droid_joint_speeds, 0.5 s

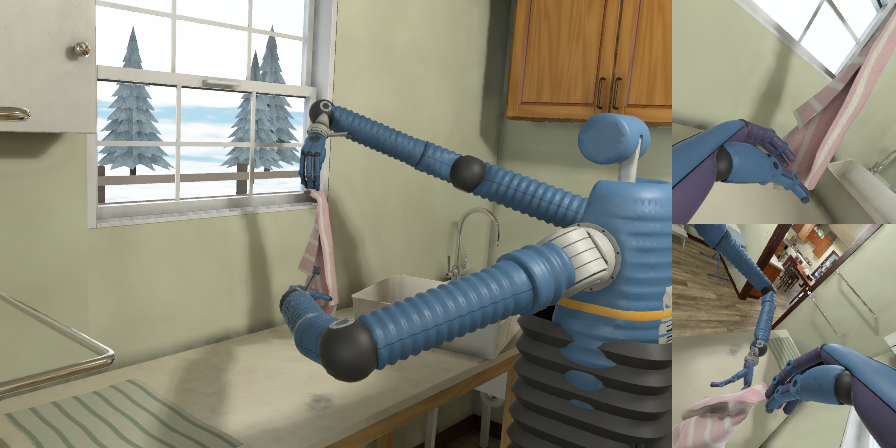R joints 104 -7 -73 36 121 -97 -66, 808 220 506, 0 0 -100, -47 88 0, 0, tips 14 33 144, 24 43 142, 6 40 142, -11 42 138. L joints 52 65 -64 104 138 -15 14, 732 251 191, 4 -97 -24, -100 -4 0, 36, tips 15 -16 145, 23 -67 142, 6 -67 142, -11 -68 137. Torso joints 451. Camera -521 1585 703, 66 -73 -16, -73 -68 5

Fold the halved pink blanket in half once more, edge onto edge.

[0.00, 0.00, 0.00, 0.00, 0.00, 0.00, 0.00, 1.00, 0.000, 0.000, 0.000, 0.000, 0.000, 0.000, 0.000, 0.000, 0.000, 0.000, 0.000, 0.000, 0.12, -0.07, -0.18, 0.04, -0.11, 0.14, 0.12, 0.69, 0.000, 0.000, 0.000, 0.000, 0.000, 0.000, 0.000, 0.000, 0.000, 0.000, 0.000, 0.000, 0.000]
